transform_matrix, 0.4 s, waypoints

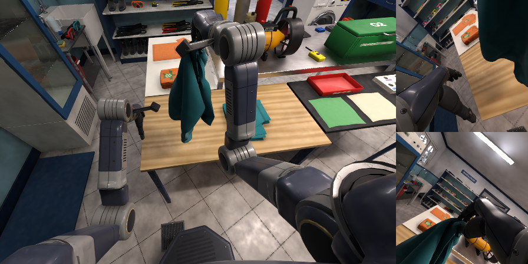R 598 -139 1368, 64 6 -77, 77 8 64, 1, tips 17 43 123, 21 60 127, 3 58 126, -12 51 122, -28 52 109. L 557 109 1083, 0 0 -100, -100 0 0, 96, tips 15 12 123, 21 -106 124, 4 -106 125, -13 -107 122, -28 -104 102. Base. Camera 91 -30 1603, 59 -12 -80, -22 -98 -1
right matrix: -0.103 0.765 0.636 0.598 0.995 0.080 0.065 -0.139 -0.001 0.639 -0.769 1.368; gripper: 0.001; thumb: 0.017 0.043 0.123; index: 0.021 0.060 0.127; middle: 0.003 0.058 0.126; ring: -0.012 0.051 0.122; little: -0.028 0.052 0.109
left matrix: 0.001 -1.000 0.003 0.557 -1.000 -0.001 0.000 0.109 0.000 -0.003 -1.000 1.083; gripper: 0.096; thumb: 0.015 0.012 0.123; index: 0.021 -0.106 0.124; middle: 0.004 -0.106 0.125; ring: -0.013 -0.107 0.122; little: -0.028 -0.104 0.102
base: 0.000 0.000 0.000

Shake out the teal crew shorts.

right matrix: -0.102 0.763 0.638 0.597 0.995 0.077 0.067 -0.139 0.002 0.642 -0.767 1.347; gripper: 0.000; thumb: 0.019 0.068 0.110; index: 0.020 0.039 0.118; middle: 0.004 0.048 0.121; ring: -0.012 0.050 0.121
left matrix: 0.001 -1.000 0.002 0.557 -1.000 -0.001 0.000 0.109 0.000 -0.002 -1.000 1.084
